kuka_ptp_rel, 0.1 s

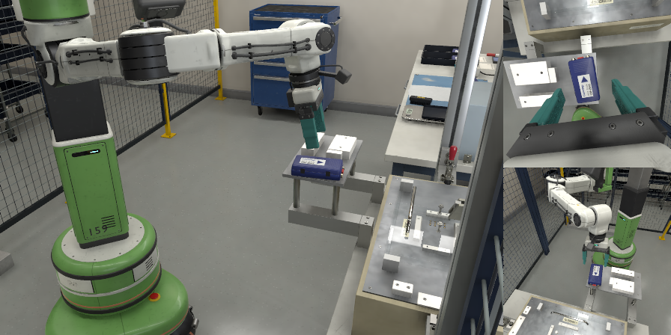R joints -16 101 -93 79 -88 80 45, 649 500 103, 14 17 -98, 77 -64 0, 88. Torso joints 480. Camera 1475 0 515, -82 34 -46, 39 92 -2

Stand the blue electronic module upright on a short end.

PTP_REL {A1 -0.69, A2 -0.91, A3 -0.73, A4 -0.93, A5 -0.66, A6 -0.78, A7 -0.20}
